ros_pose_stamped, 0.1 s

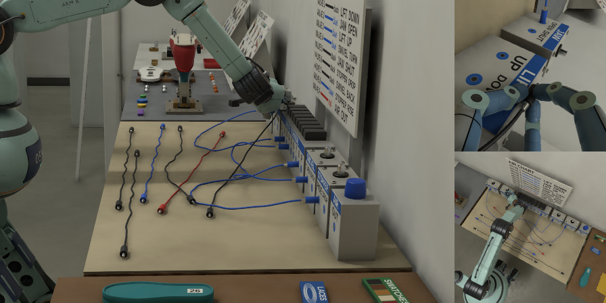R 673 273 899, 36 86 -36, 31 26 92, 9, tips 0 -11 145, 9 7 145, -11 10 146. Base. Camera 401 -1763 1344, 7 96 -28, 100 -6 2
pose: {position: {x: 0.6732, y: 0.2727, z: 0.8986}, orientation: {x: 0.236, y: 0.791, z: 0.561, w: 0.060}}
gripper: {position: 0.0091}
thumb: {thumb_x: 0.0000, thumb_y: -0.0112, thumb_z: 0.1451}
index: {index_x: 0.0094, index_y: 0.0073, index_z: 0.1455}
middle: {middle_x: -0.0107, middle_y: 0.0098, middle_z: 0.1460}
base: {forward: 0.0000, left: 0.0000, turn_left: 0.000}

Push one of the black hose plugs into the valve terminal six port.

pose: {position: {x: 0.6729, y: 0.2734, z: 0.8954}, orientation: {x: 0.238, y: 0.793, z: 0.557, w: 0.060}}
gripper: {position: 0.0000}
thumb: {thumb_x: 0.0000, thumb_y: 0.0012, thumb_z: 0.1376}
index: {index_x: -0.0108, index_y: -0.0061, index_z: 0.1311}
middle: {middle_x: 0.0093, middle_y: -0.0061, middle_z: 0.1319}
base: {forward: -0.0001, left: 0.0000, turn_left: 0.000}
